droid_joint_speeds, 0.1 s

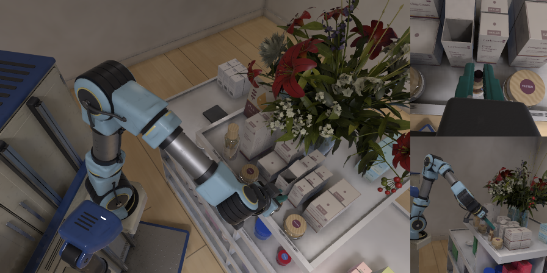R joints 42 11 -66 117 68 55 -100, 204 -645 89, 51 -51 -69, -72 -70 -1, 11. Torso joints 730. Camera -168 -500 809, 59 12 -80, 20 -98 0

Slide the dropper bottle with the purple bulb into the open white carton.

[0.00, 0.00, 0.00, 0.00, 0.00, 0.00, 0.00, 0.89, 0.000]
